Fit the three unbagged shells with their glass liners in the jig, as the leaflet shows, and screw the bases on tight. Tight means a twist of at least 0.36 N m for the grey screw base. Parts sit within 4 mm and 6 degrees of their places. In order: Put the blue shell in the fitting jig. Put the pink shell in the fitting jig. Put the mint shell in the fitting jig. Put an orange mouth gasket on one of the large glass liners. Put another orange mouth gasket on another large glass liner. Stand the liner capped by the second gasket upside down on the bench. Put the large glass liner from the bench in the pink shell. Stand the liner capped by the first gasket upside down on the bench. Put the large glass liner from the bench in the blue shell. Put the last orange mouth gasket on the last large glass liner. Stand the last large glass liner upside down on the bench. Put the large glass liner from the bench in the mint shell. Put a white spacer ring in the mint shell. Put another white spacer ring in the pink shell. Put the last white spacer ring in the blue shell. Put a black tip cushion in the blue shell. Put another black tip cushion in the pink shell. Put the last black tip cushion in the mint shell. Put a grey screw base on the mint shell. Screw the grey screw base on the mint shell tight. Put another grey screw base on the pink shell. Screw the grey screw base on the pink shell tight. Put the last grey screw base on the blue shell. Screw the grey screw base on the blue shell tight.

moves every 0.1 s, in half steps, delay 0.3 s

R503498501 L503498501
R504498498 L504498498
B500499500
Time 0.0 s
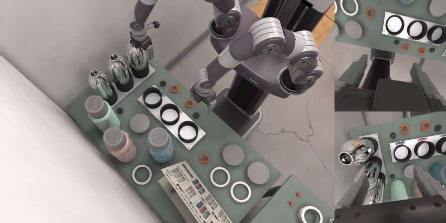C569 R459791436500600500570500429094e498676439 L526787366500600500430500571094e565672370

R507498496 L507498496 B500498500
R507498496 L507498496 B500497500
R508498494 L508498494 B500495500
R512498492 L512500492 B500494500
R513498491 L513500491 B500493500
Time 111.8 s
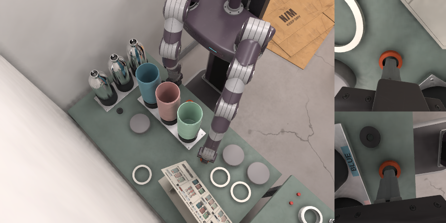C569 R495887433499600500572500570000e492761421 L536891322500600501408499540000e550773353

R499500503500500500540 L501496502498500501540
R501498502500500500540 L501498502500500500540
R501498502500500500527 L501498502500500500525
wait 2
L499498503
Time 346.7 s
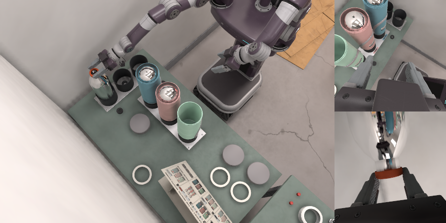C569 R390810419419533452551499414050e492764479 L543772406444579525541500591071e615694438

hold
R503496501
hold
hold
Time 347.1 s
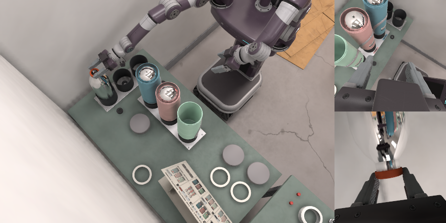C569 R390811419419534452551499414050e492764479 L543772406444579525541500591071e615694438

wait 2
R503498501
R503500501
hold
R503500501
R504500503
R502500504
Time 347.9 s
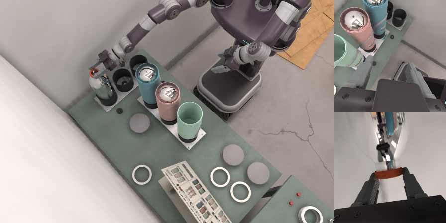C569 R390811419419534452551499414050e492764479 L543772406444579525541500591071e615694438

hold
R503498501
hold
hold
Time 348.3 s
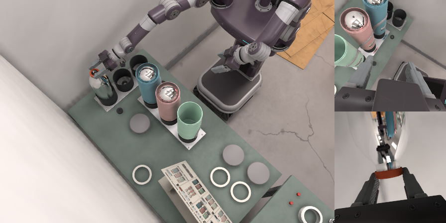C569 R390811419419534452551499414050e492765479 L543772406444579525541500591071e615694438

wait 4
R503500501
R503502501
hold
hold
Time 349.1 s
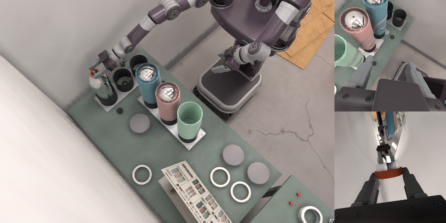C569 R390811419419534452551499414050e492765479 L543772406444579525541500591071e615694438

R504504500
hold
hold
hold
hold
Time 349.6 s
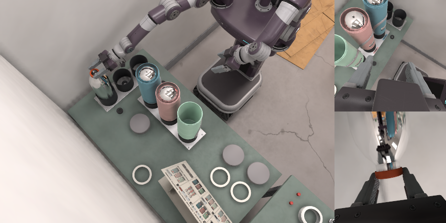C569 R390811419419534452551500414050e492765479 L543772406444579525541500591071e615694438

hold
R503498501500500500500
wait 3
R503498501500500500514
R503498501500500500512
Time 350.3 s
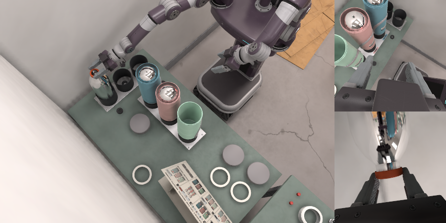C569 R390811419419534452551500414050e492765479 L543772406444579525541500591071e615694438

hold
hold
hold
R503500501
R503502501499500498500
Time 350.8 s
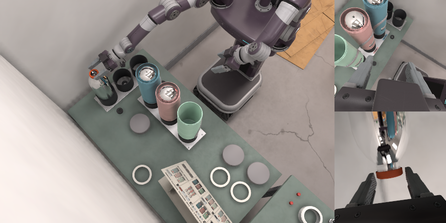C569 R390812419419534452551500414062e492765479 L543772406444579525540500591071e615694438

R503502501498500501500
R504500503497502504504
R504502503496500509500
R504500503492500515500
